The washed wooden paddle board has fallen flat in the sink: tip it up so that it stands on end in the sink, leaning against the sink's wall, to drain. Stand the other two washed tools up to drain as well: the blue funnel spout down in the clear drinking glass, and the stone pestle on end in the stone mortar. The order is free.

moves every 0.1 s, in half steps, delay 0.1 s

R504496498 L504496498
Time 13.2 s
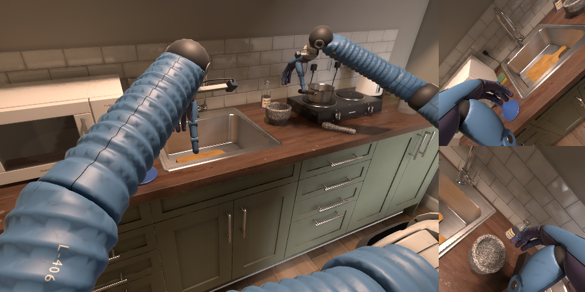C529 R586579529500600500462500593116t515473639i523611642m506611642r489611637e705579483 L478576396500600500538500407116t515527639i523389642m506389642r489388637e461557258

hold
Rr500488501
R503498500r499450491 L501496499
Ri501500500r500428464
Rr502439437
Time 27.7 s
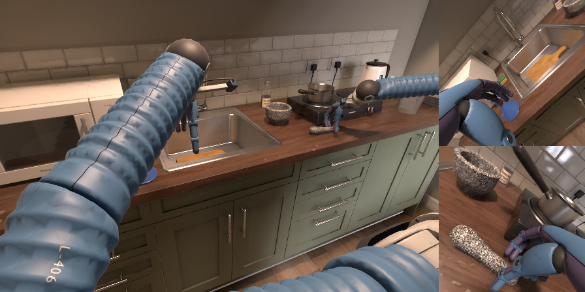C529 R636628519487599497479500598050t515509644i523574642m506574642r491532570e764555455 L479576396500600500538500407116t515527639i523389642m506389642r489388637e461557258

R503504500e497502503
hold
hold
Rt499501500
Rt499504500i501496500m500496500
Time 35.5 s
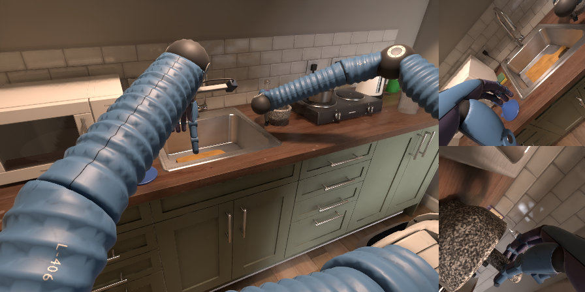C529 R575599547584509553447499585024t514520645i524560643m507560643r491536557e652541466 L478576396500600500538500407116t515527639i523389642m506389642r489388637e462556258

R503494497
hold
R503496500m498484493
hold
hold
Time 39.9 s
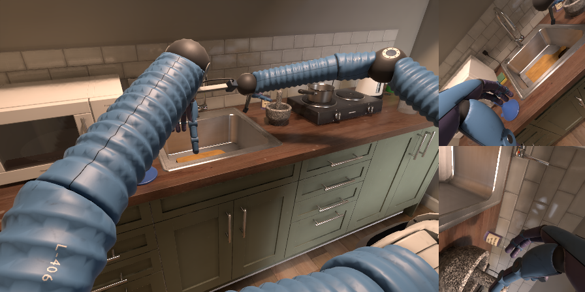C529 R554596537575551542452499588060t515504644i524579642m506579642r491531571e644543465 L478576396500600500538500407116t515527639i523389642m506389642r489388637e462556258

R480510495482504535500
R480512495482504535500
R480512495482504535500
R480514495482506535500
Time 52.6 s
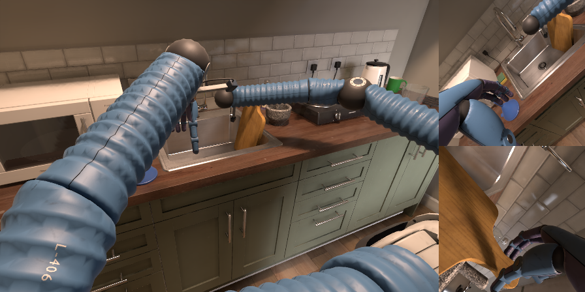C529 R546594538593514534465501594054t514507644i524575643m506577643r491535560e622567461 L478576396500600500538500407116t515527639i523389642m506389642r489388637e462555258

Rr500499507
Rr500498506
Rr500498505
hold
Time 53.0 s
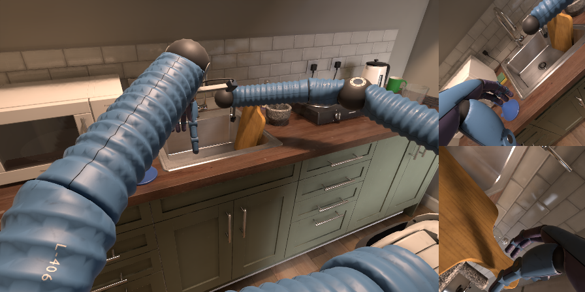C529 R546594538593514534465501594060t515504643i524579643m506580642r491532569e622567461 L478576396500600500538500407116t515527639i523389642m506389642r489388637e462555258

Rm500499500
hold
hold
hold
hold
R503496497
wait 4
Lr500512501
Lr499550491
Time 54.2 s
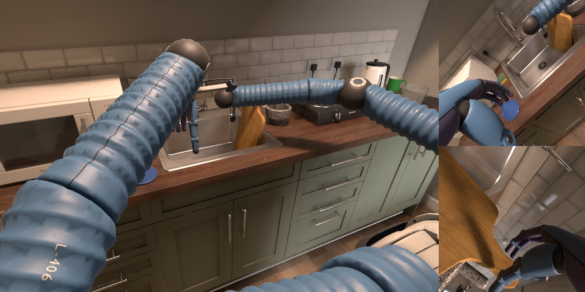C529 R546594538593514534465501594060t515504643i524579643m506579642r491531570e622567460 L478576396500600500538500407116t515527639i523389642m506389642r489389637e462555258

Li501500500r500572464
Lr502561437
Lr502528446
hold
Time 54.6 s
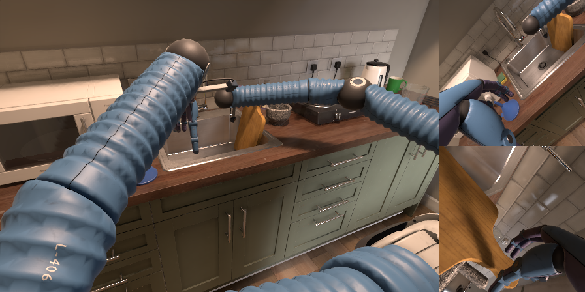C529 R546594538593514534465501594060t515504643i524579643m506579642r491531570e622567460 L478576396500600500538500407116t515527639i524389642m506389642r490468587e462555258

Lr501500492
Rt500501500i500499500
R497494497t500504501i500496500m500496500 L500496497503500500500t500497501i500504500m500504500
R491492495t500505501i500494500m500495500 L495496493507500498500t500493502i500507500m500507500
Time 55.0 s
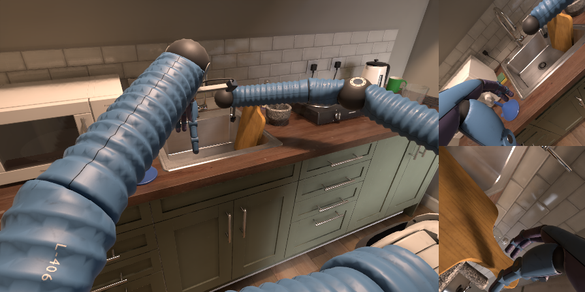C529 R546594538593514534465501594059t515505643i524579643m506579642r491531570e622567460 L478576396500600500538500407116t515527639i524389642m506389642r491469571e462555258

R484492491t500505501i500494500m500495500 L491498492510500498500t500491502i500510500m500510500
R483492489t500504500i500494500m500495500 L488498492511500500500t500489502i500510500m500510500
R484490491t500503500 L491498492511500500500t500491503i500511500m500511500
R487490493i500498499m500498499 L493498493511500500500t500490502i500510500m500511500
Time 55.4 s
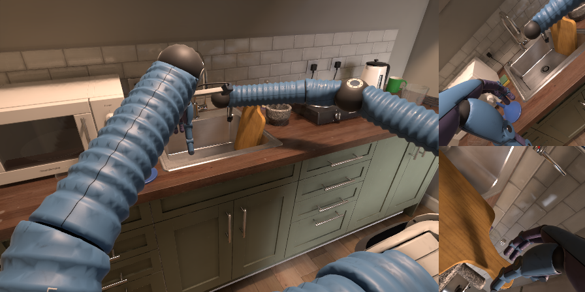C529 R542593536593514534465501594046t515511644i524571643m506572642r491531570e618567458 L476576395501600507538506408100t515516641i524402642m506401642r491469571e458568258

R486490492t500510501i499494498m500494498r500500498 L493498493508500500500t500489500i500510500m500511500e466654567
R483490489499498501500t500501500i500501500m501500500r500500501 L491496495511500500500t500489499i500510500m500510500e471670585
R472488480497496503500i500501501m500501501r500500501 L487498491515500498500i500511500m500510500e486670583
R465484470496494507500 L480500487520500496500t500498500i500511500m500511500e501658561
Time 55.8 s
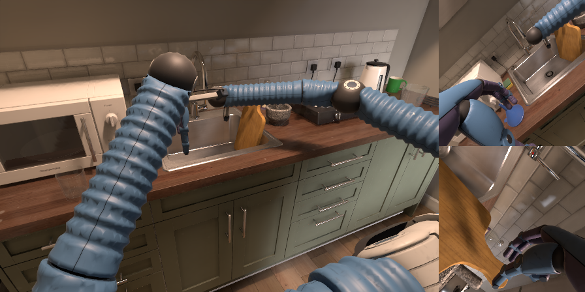C529 R538591535593515535465502594038t515516645i523568642m507569641r491531570e614568455 L474576394503599516538514409072t515502643i524415642m506415642r491469571e452598270

R460480466495492509500 L475500483521500498500t500497498i500511500m500511500e514630532
R456484451491486516500 L471502479527500497500t500495498i500511500m500511500e525638532
R446484437485480522500 L465502476534500496500t500495500i500505500m500505500e537654540
R443486429481478526500 L459506476538500494500t500493501i500504500m500504500
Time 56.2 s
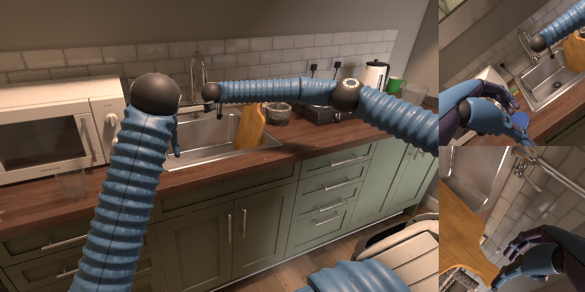C529 R528589526588525541457503590042t515513644i524570642m506570642r491531571e611565452 L468576392505594534538530413055t515500643i524430642m506429642r491469571e454626280

R442486427481478526500 L458506478539500496500t500491501
R442482427483478528500 L459504476538498497500t500489501
R443484426483476528500e496502496 L461508475537498496500t500497501i500503500m500502500r500500499
R445484427480476528500 L459508476538500494500t500490501i499506498m500506498r500499497
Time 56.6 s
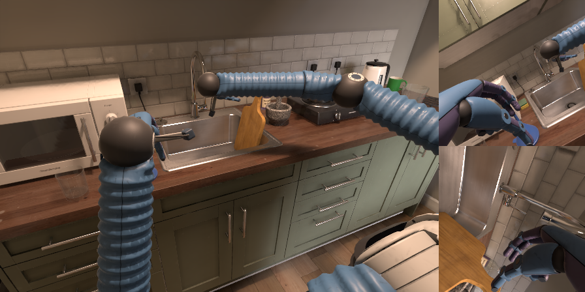C529 R512588510571548551440505580042t515513644i524570642m506570642r491531571e613561452 L458578388508578562540554426041t515488644i524432642m506432642r491469571e467661291

R445486430480476528500e493496493 L460508479539500496500t500498500i500499500m501500500r500499500
R443484432481478526500e489482485 L460506479539500496500t500495501i500501500m500501500r499500500
R445484430481478526500 L459508476538500494500t500501499i500497501m500497501r500500501
R445486430480476528500 L458510478538500494500
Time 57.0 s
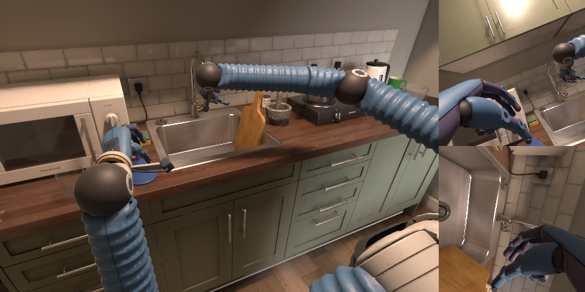C529 R501586497554565553428503569042t515513644i524570642m506570642r491531571e613558452 L450579385511560579542569441035t515484645i524434642m506434642r491468570e477676299

R446488431480476528500e496502496 L460508482539500496500
R446488434481476529500e493490493 L461508483539500496500
R446486431481476529500e490494493 L461508480539500496500
R446484431480476528500e494490492 L461508480538500494500
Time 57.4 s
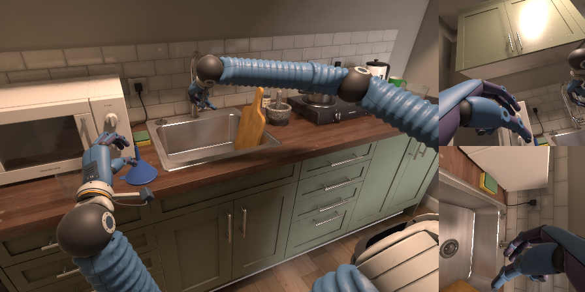C529 R487586483531580551417497556042t515513644i524570642m506570642r491531571e614556452 L441580381513536593545581463036t515483644i523433642m506433642r491468570e490690311

R445488433481476526500e490496491 L460510482539500493500
R444488434483478528500e492488488 L460508482541500494500
R445492433480476528500e490502493 L461510483539500496500
R446488434480476528500e494502495 L461508483539498496500
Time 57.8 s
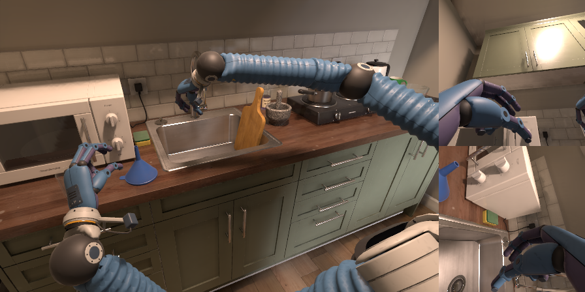C529 R474584468507590543410487542042t515513644i524570642m506570642r491531571e614553451 L432581378514507599548587487036t515483644i523433642m506433642r491468570e501698326

R446490434480476528500e490504493 L463508485538498494500
R445490436481476529500e487518496 L461508486538500494500
R444490437481476529500e483514492 L460508485539500496500
R444494437480476528500e483520492 L460508487541500494500
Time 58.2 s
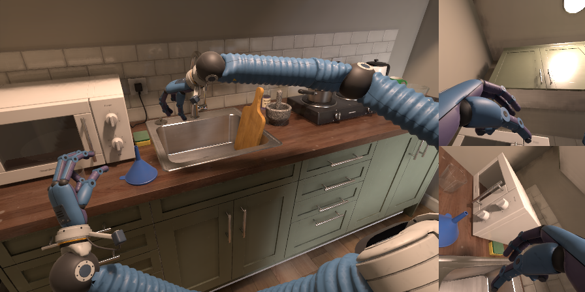C529 R459583452480594527408473528042t515513644i524570642m506570642r491531571e613553450 L422582374513476596551585514036t515483644i523433642m506433642r491468570e512698348

R442496436480476528500e473532491 L463508487538500494500
R436508433483478528500e464530483 L477502492525500496500
R431526433485480525500e452540475
R431548445489486517500e444556470 L501496496
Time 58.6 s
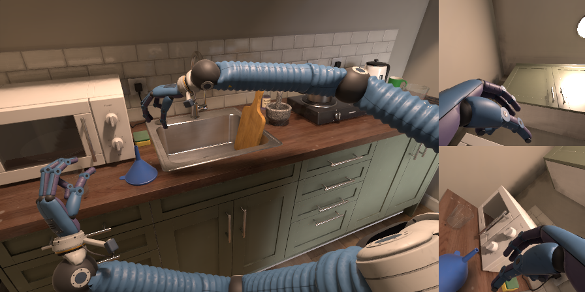C529 R446584439463592512410461518042t515513644i524570642m506570642r491531571e610555448 L417583372512458590554579529036t515483644i523433642m506433642r491468570e515695359

R437566459
R461552478
R487520491500500503500
L506492500
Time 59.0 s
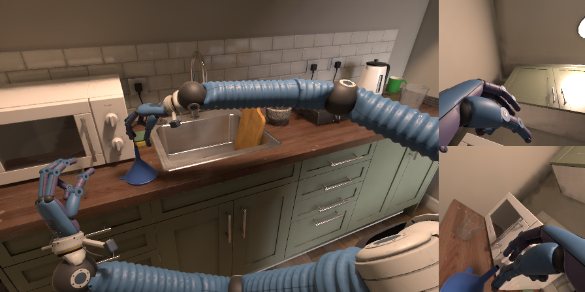C529 R434595432458590507411457516042t515513644i524570642m506570642r491531571e601564443 L416583372512458590554579529036t515483644i523433642m506433642r491468570e515695360

hold
R504496498 L503496500
hold
hold
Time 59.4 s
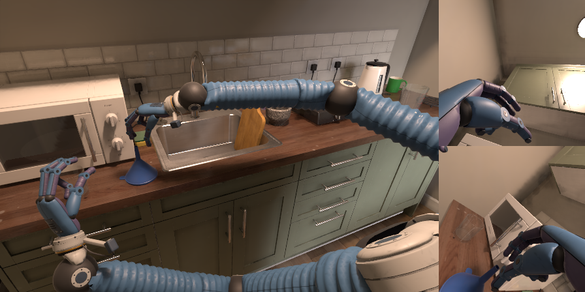C529 R435595432457590507411456516042t515513644i524570642m506570642r491531571e601564443 L417583372512458590554579529036t515483644i523433642m506433642r491468570e515695360

L503492497
R503496500
hold
L504496498
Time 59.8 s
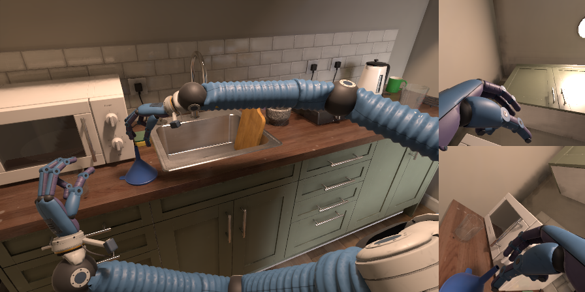C529 R435595432457590507411456516042t515513644i524570642m506570642r491531571e601564443 L417582372512458590554579529036t515483644i523433642m506433642r491468570e515695359

hold
hold
R494516500t500503500i500496500m500497500
R485534505t500505500i500495500m500495500
R485544505t500501500i500499500m500499500
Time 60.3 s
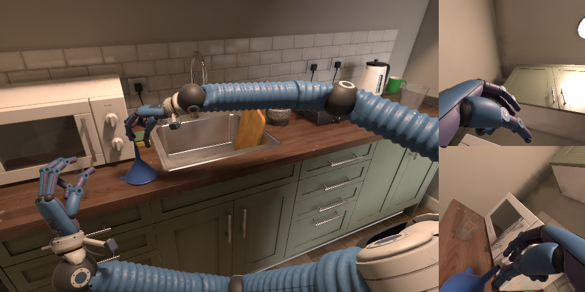C529 R433597432457590507411457516039t515514644i524567643m506568642r491531571e600565443 L417582372512458590554579529036t515483644i523433642m506433642r491468570e515695359

R489538503t500508501i500496499m500496499r500500499
R493534499t500501500i500499500m500499500r500499500
R494530497t500501500i500499500m500498500r500500501
R499518499r500500501
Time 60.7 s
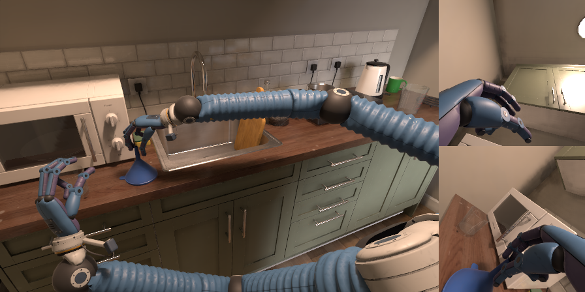C529 R430606433457590507411457516031t515519645i524564642m506565642r491531570e597571441 L417583372512458590554579529036t515483644i523433642m506433642r491468570e515695359

hold
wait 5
R504494498
hold
hold
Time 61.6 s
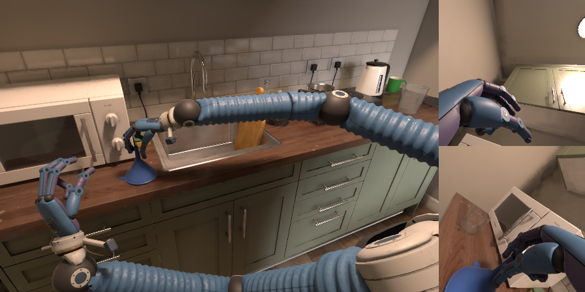C529 R430608433457590507411456516032t515518645i524565642m506565642r491531571e597572441 L417583372512458590554579529036t515483644i523433642m506433642r491468570e515695359

hold
Rt500503500i500496500m500497500
Rt500504500i500495500m500495500
R504496498t500504500i500495500
Rt500504500i500495500m500495500
Rt500504500i500495500m500495500
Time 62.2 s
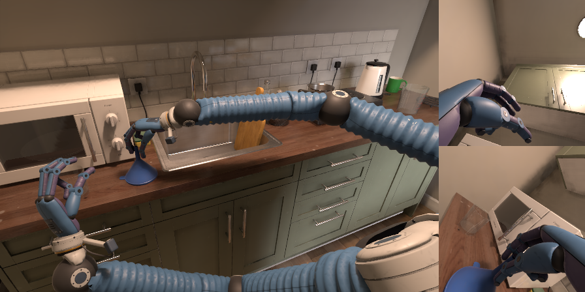C529 R430608433457590507411457516024t515522645i524560642m506560642r491531571e597572441 L417583372512458590554579529036t515483644i523433642m506433642r491468570e515695359

Rt500504500i500495500m500495500
Rt500504500i500494500m500495500
Rt500499500i500497500m501500500
Rt500505500i499498498m500498498r500500499
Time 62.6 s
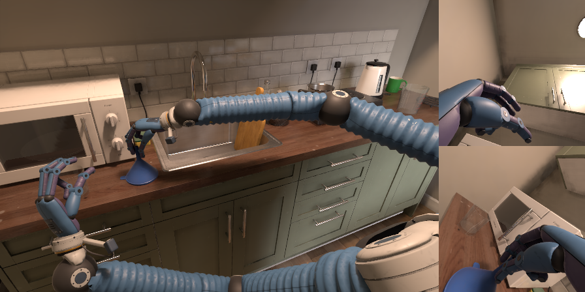C529 R430608433457590507411457516015t515525645i524554643m506555643r491531571e597572441 L417583372512458590554579529036t515483644i523433642m506433642r491468570e515695359

Rt501513500i499496497m500496497r500500496
Rt501518500i498494497m499493497
Rr500500496
Rt501515499i498492497m500492497r500501496
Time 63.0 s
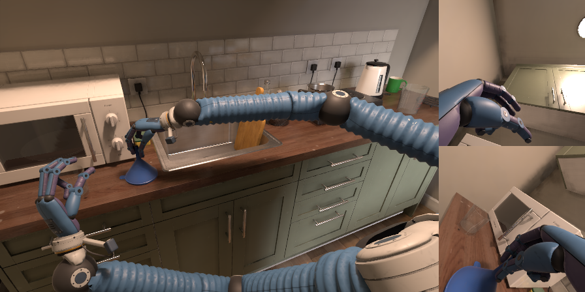C529 R430608433457590507411457516012t515528645i523555642m506555642r491531567e597572441 L417583372512458590554579529036t515483644i523433642m506433642r491468570e515695359

Ri499491497
Rr500501496
Rr500501497
hold
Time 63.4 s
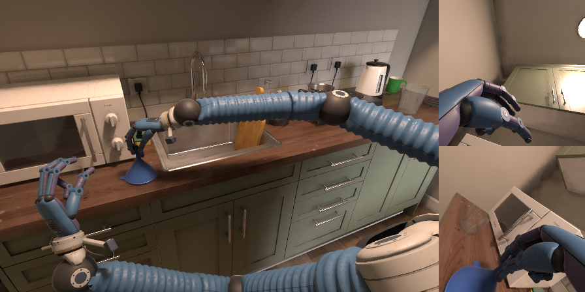C529 R430608433457590507411457516012t515527644i524554642m506554642r491533562e597572441 L417583372512458590554579529036t515483644i523433642m506433642r491468570e515695359

R504492498r500501497
R510466495
R514440494496500502500
R515436495483504504500t502515500r500502498
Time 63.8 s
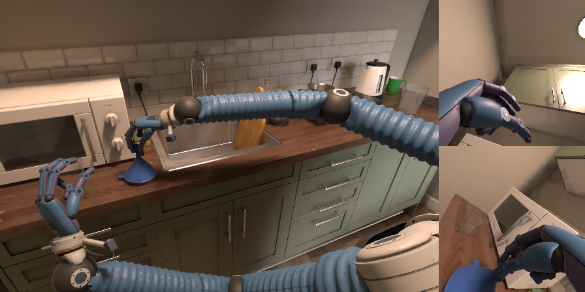C529 R431604433457590507411457516012t515527644i524554642m506554642r491534559e597571441 L417583372512458590554579529036t515483644i523433642m506433642r491468570e515695359

R514452497469508507500
R513468498462508509500
R511476500462508509500
R510478501462508509500e506514508
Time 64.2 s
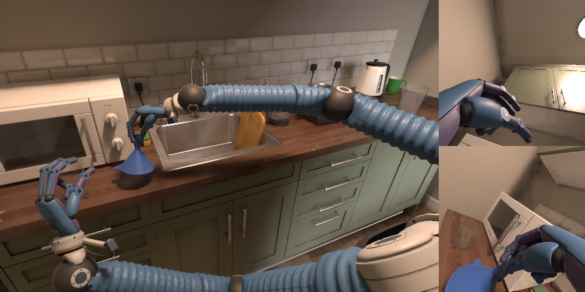C529 R433595431453588490414458530011t515528645i524554642m506554642r491536557e600570444 L417583372512459590554579529036t515483644i523433642m506433642r491468570e515695359

R510480501461510510500e506506508
R511480500461510510500e505514510
R511488500462510509500
R510486501462508509500e505526510
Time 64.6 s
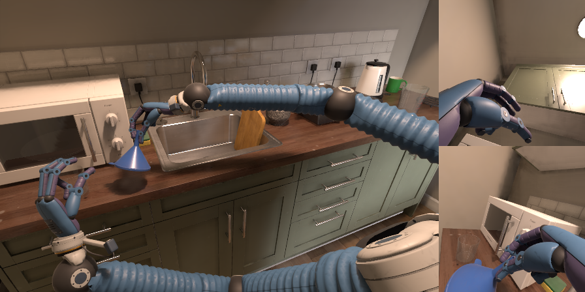C529 R434592431447579470420463547011t515528645i524554642m506554642r491536557e604571447 L417583372512458590554579529036t515483644i523433642m506433642r491468570e515695359

R508486500462508509500e507510507
R511486500462508509500e506510508
R511488500462510509500
R510488498461510510500
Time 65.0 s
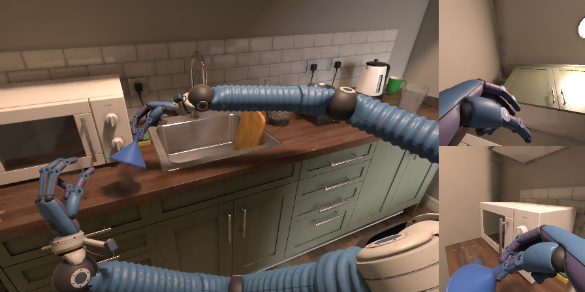C529 R435589430440565454425474560011t515528645i524554642m506554642r491536557e607572451 L417583372512458590554579529036t515483644i523433642m506433642r491468570e515695359

R510488498461510510500
R510492498462508509500
R510490498464508510500e505524507
R508490497464508510500e504510504
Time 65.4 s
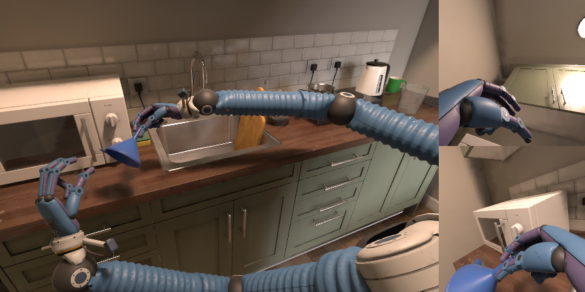C529 R435587430432544441431489572011t515528645i524554642m506554642r491536557e611579455 L417583372512459590554579529036t515483644i523433642m506433642r491468570e515695359

R510490495462510509500
R511494494462510509500t503515499m500494497e505538507
R511494497462510509500e500538506
R510492495461508510500e502540504
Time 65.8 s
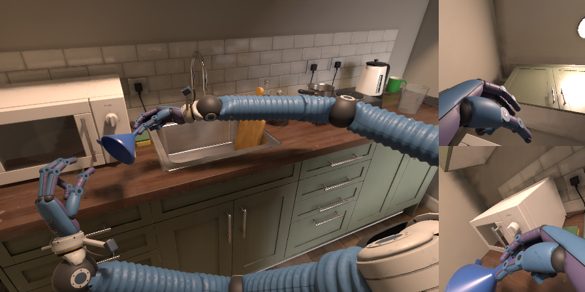C529 R436585429426526437436503577012t516528645i524554642m507554642r491536557e613582457 L417583372512459590554579529036t515483644i523433642m506433642r491468570e515695359

R508490494461508510500e494542500
R508494491462508509500e496546499
R508490491462510509500e497548497 L503496503
R510492493462510509500e496552496 L512494525
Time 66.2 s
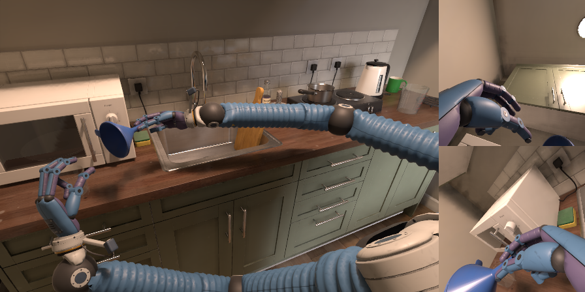C529 R437582429422504438440521577012t516528645i524554642m507554642r491536557e614590458 L417582372512458590554579529036t515483644i523433642m506433642r491468570e515695359

R508492494461508510500e493556493 L523494549
R508490494461508510500e488556489 L528494561
R507492493465508509500e490552488 L528494561
R505492494478506507500e491532489 L528494561
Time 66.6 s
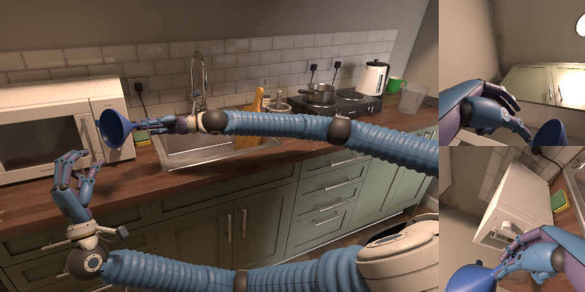C529 R438580428418483445443538573012t516528645i524554642m507554642r491536557e614602458 L420582382512459590554579529036t515483644i523433642m506433642r491468570e519695364

R504494496e491514492 L526494557501500501500
L518494536
L509496514
hold
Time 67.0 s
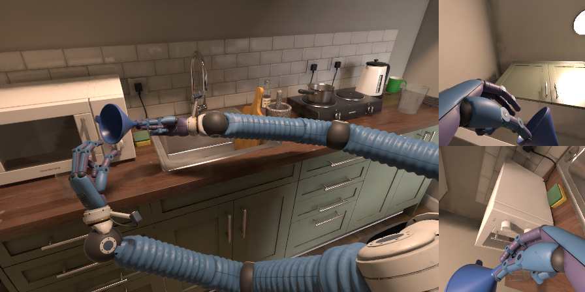C529 R438580428418478448444542571012t516528645i524554642m507554642r491536557e614606457 L424582392512458590553579530036t515483644i523433642m506433642r491468570e525694370

R503496497 L501496499
hold
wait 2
L506494497
hold
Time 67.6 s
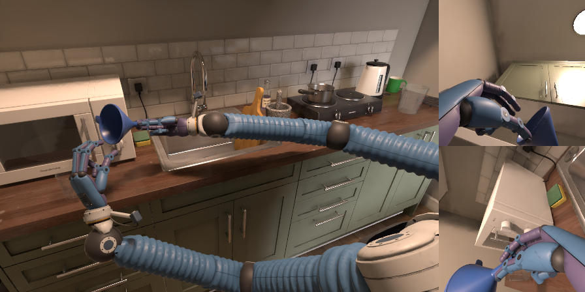C529 R438580428418478448444542571012t516528645i524554642m507554642r491536557e614606457 L424582392512458590553579530036t515483644i523433642m506433642r491468570e525694370

hold
hold
L508496518501506496500t499496500i500503500m500503500
Rt501515499m499495498 L513498536501510493500t499495500i500505500m500505500
L514498540500508494500t500495500
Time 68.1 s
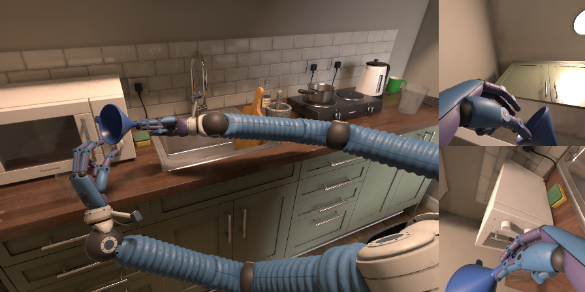C529 R438580428418478448444542571012t516528645i524554642m507554642r491536557e614606457 L425582393513458590555578529034t515483644i523433642m506433642r491468570e526694371

L514496532500504497500t500495500i500505500m500505500
R504494498 L515494528t500495500i500505500m500505500
L515494525t500495500i500505500m500505500
L511494515t500495500i500505500m500505500e511496515
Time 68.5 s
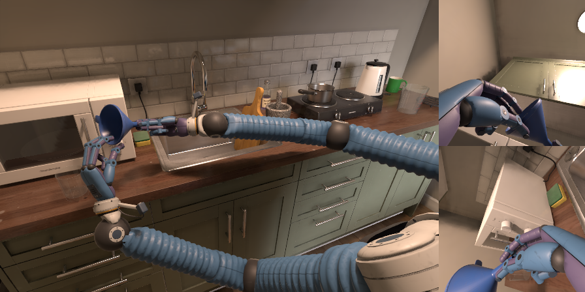C529 R438580428418478448444542571011t515528645i524554642m506554642r491536557e614606457 L427582401515457589558577527021t515476644i523440642m506440642r491468570e529694373

Lt500496500i500505500m500505500
L504494498t500496499i500505500m500505500
Lt500496499i500505500m500505500
R503496497 Lt500496499i500505500m500505500
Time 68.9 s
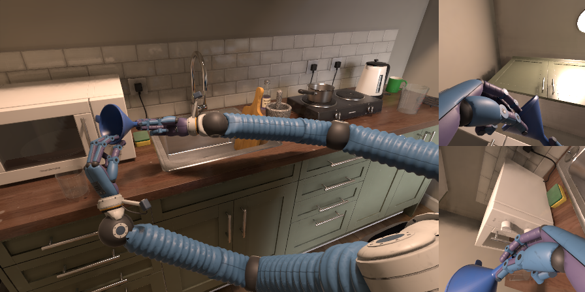C529 R438580428418478448444542571011t515528645i524554642m506554642r491536557e614606457 L428582403515457589558577527008t515470644i523447642m506447642r491468570e530694375

Lt500499500i500502500m500505500
L503496500t500501500i500500499m500505500
Lt500496500i499503499m500501499
Lt501488499i499506498m500502498r500500498
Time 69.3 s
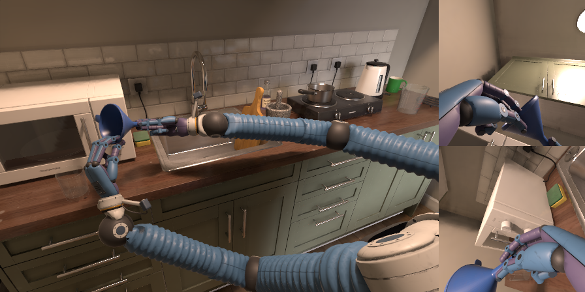C529 R438580428418478448444542571011t515528645i525554642m506554642r491536557e614606457 L428582403515457589558577527004t515469644i524449642m506451643r491468570e530694375

Lt501481498i498508497m500505496r500500496
Lt501482498m500507496
Lt501483498i498509496m499508496r500500496
Lr500499496
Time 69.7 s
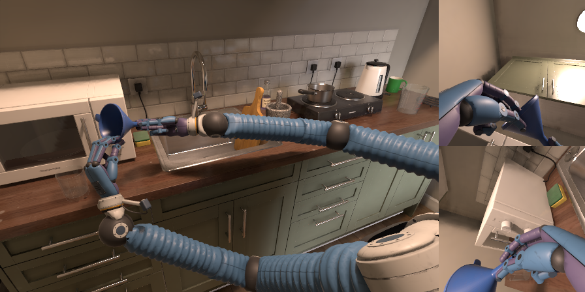C529 R438580428418478448444542571011t515528645i525554642m506554642r491536557e614606457 L428582403515457589558577527001t515466644i523449642m507451642r491468567e530694375

hold
Rt502514499i497491496 Lr500499497
Rt501507500i499495498m500497499 Lr500499497
Rt500500501i501500500m500499500
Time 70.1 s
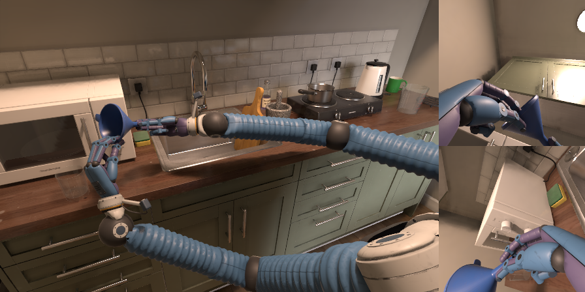C529 R438580428418478448444542571011t515528644i524554642m506554642r491536557e614606457 L428582403515457589558577527001t515466644i524450642m506451642r491467562e530694375

Rt500499500i500501500m500501500 Lr500499497
Ri500501500
Rt501500500i499501500m500501500 Li498508497r499498498
Rt500499500i500501500m500501500
Rt500495500i500505499m500505499r500500501
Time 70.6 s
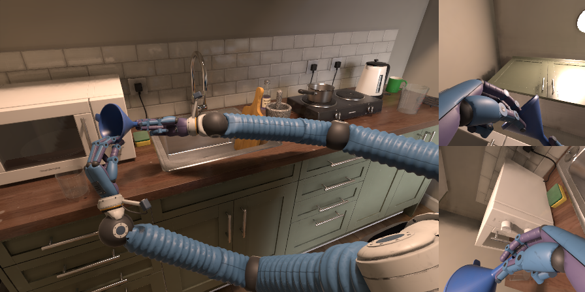C529 R438580428418478448444542571015t515526645i525556643m506556642r491536557e614606457 L428582403515457589558577527001t514466644i523450642m506451642r491465558e530694375

Rt500491500i500511499m500510499r500498506
Rt500491500i499511500m500510500r500496508
Rt500495500i499506501r500496508
Ri499501500r500498506
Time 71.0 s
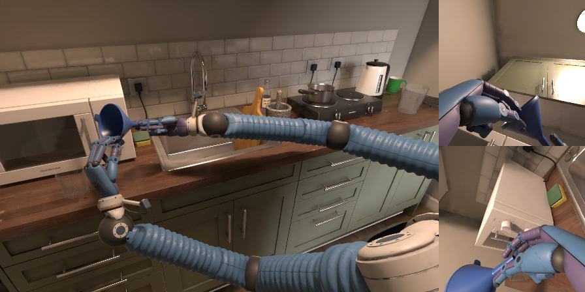C529 R438580428418478448444542571033t515518645i524566642m506565642r491533563e614606457 L428582403515457589558577527001t514466644i523450642m506451642r490464558e530694375

Ri500499500m501500500r500500504
Rr500500503
hold
Rr500500501
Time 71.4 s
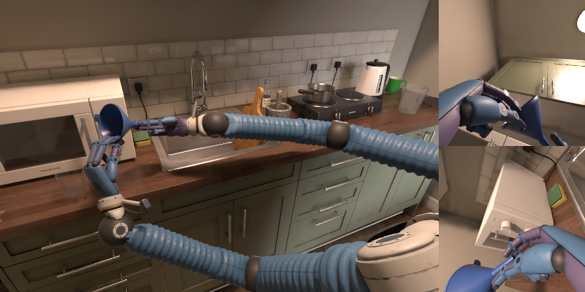C529 R438580428418478448444542571036t515516645i524567642m507567642r491531570e614606457 L428582403515457589558577527001t514466644i523450642m506451642r490464558e530694375

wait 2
R531508523e526482522
R559518549e555484540 L500494494
R574524568 L489484479
R569524558 L474474463497500503500
